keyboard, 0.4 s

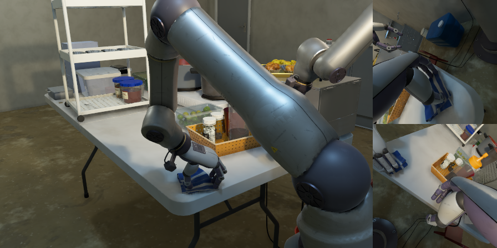R 278 346 899, 12 98 -18, -57 21 79, 44, tips 16 21 137, 25 81 138, 5 81 137, -15 82 134. L 34 462 824, -4 94 35, -99 1 -14, 56, tips 16 -15 137, 26 -89 138, 5 -87 138, -15 -85 134. Camera 481, -1 32 95, 100 3 0

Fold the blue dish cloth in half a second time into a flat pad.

L> w2 x6 index 0 2 0 middle 0 2 0 ring 0 2 0
